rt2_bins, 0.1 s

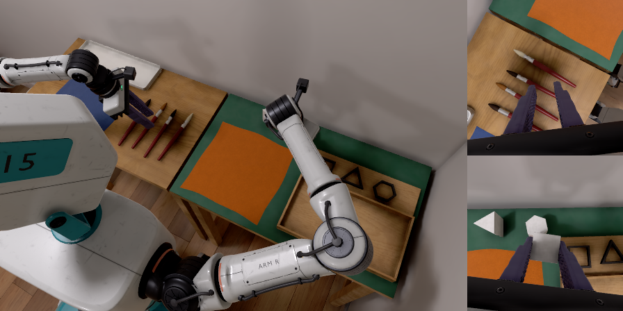R 544 -315 108, 42 -9 -90, -23 -97 0, 43. L 419 112 126, 17 -26 -95, -84 -54 0, 32. Base. Camera 29 -412 959, 39 25 -88, 41 -91 -8

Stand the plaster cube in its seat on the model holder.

0 123 110 127 129 129 137 188 128 128 128 128 128 128 191 128 128 128
